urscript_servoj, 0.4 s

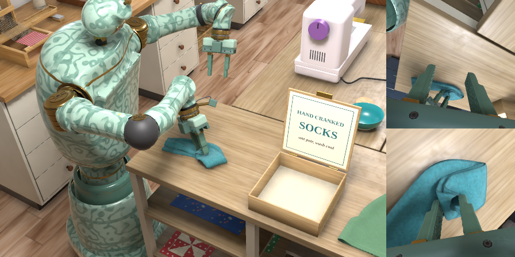R joints 114 21 -103 119 -143 116 3, 477 -93 886, 35 -24 -91, 75 -51 42, 25. L joints 90 58 -53 120 144 -113 13, 445 191 995, 1 -42 -91, 100 3 0, 46. Torso joints 211. Base. Camera 931 -1200 1945, -31 71 -63, 94 34 -8
servoj([1.9941, 0.3659, -1.7905, 2.0697, -2.4982, 2.0197, 0.0574]) # right
rq_move(197) # right
servoj([1.5714, 1.0080, -0.9310, 2.0989, 2.5179, -1.9746, 0.2247]) # left
rq_move(148) # left
set_torso([0.211])
set_base([0.000, 0.000, 0.0000])

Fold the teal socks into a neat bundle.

servoj([1.9991, 0.2744, -1.7586, 2.1382, -2.4845, 2.0849, 0.1571]) # right
rq_move(195) # right
